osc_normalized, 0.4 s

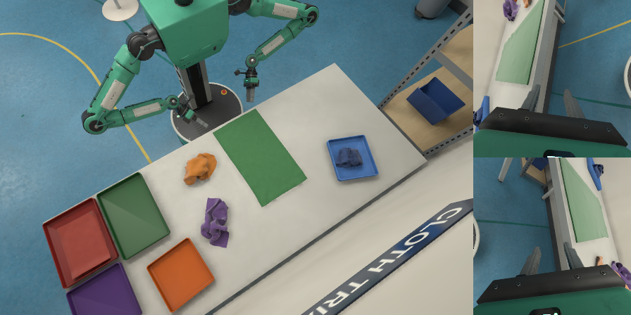R 353 -143 766, 68 47 -56, 63 0 78, 49. L 352 155 766, 68 -48 -56, -64 0 -77, 49. Base. Camera 1019 -326 2015, -31 17 -94, 53 85 -1

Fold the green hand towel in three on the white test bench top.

[0.014, 0.004, 0.003, 0.000, -0.387, -0.005, 0.07, 0.013, 0.004, 0.005, 0.000, -0.383, 0.010, 0.02, 0.000, 0.000, 0.000]
